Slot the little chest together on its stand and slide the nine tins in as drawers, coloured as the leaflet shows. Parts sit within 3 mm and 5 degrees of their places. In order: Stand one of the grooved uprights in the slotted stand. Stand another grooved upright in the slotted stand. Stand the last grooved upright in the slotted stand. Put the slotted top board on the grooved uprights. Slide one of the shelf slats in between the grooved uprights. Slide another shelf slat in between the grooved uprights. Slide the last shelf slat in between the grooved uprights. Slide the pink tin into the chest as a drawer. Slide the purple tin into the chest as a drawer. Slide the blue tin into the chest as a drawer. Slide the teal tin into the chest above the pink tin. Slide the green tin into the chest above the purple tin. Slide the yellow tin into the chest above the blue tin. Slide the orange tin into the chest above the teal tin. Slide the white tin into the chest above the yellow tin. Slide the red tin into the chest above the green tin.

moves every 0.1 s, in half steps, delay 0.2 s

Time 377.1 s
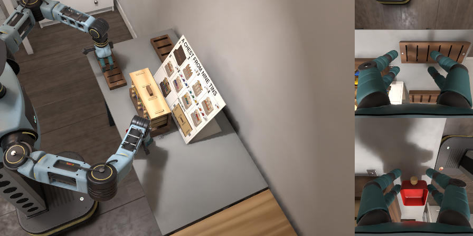C560 R483826402494599513410501456044t519470631i519530631m481535631r481466632e461744329 L438802495500600500459500591059t519538631i519462631m481462631r481538631e366747521

Rr500515498
Rm500484497
Rm500483497r500516497
R496496502500506500500m500482497r500517497
R489490507500514500500m500481497
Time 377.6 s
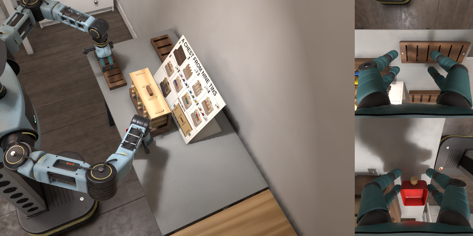C560 R483825402494599513410500456044t519470631i519530631m481535631r481466631e461743329 L438802495500600500459500591059t519538631i519462631m481462631r481538631e366748521

R480478518502530500500r500518497
R467466529502546500500m500480496r500519496
R458458538504560500500r500520496
R453450543504570500500m500479496e500466518
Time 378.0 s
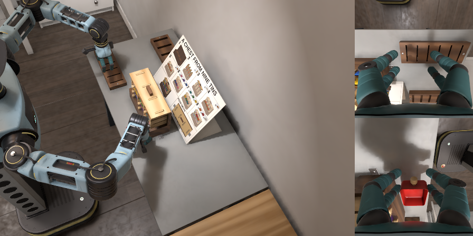C560 R482824404495599513407500463044t519470631i519530631m481534631r481466631e461742329 L438802495500600500459500591059t519538631i519462631m481462631r481538631e366748521

R449448547504574500500m500478496r500521496e499460524
R448446549504576500500m500477496r500522496
R446448548504578500500m500477495
R448448549504578500500m500476495r500523495
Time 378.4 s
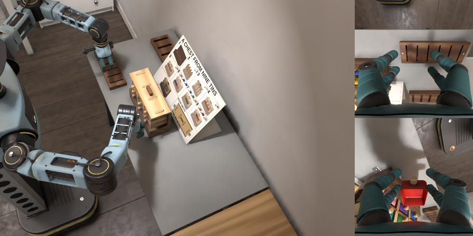C560 R474815412502599516400501506044t519470631i519530631m481534631r481466631e460737331 L438802495500600500459500591059t519538631i519462631m481462631r481538631e366747521

R448448549504578500500r500524495
R450450551504578500500m500475494r500525494e495456560
R458454554504576500500e493456568
R470462557504572498500m500474493r500526494
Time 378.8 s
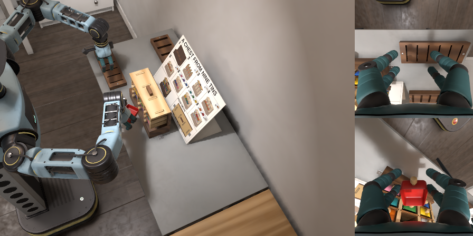C560 R465806420510598515413501550044t519470631i519530631m481534632r481465631e460730337 L438802495500600500459500591059t519538631i519462631m481462631r481538631e366747521

R482472554504562498500r500527494
R491482547504550500500m500473493
R498490538504538500500r500528493
R499494528502528500500m500472492r500529492
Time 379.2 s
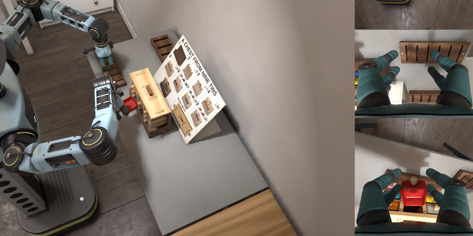C560 R460800429516598512438500578044t519470631i519530631m481534632r481466631e458723349 L438802496500600500459500591059t519538631i519462631m481462631r481538631e366747521

R500494520502520500500
R499496512502514500500m500471492r500530492
R499496506r500531492
R500498502m500470491
